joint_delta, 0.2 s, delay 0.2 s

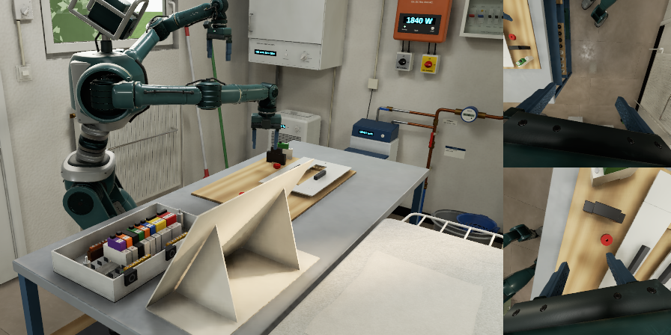R joints 90 1 -96 44 -85 86 -37, 591 -23 103, -1 0 -100, 98 -17 -1, 69. L joints 139 51 -114 81 -63 110 -117, 447 343 392, 0 0 -100, -57 82 0, 110. Torso joints 422. Base. Camera 248 -1694 624, 16 93 -34, 99 -16 4

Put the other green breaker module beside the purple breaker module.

R496467502441498499474493 B500500500
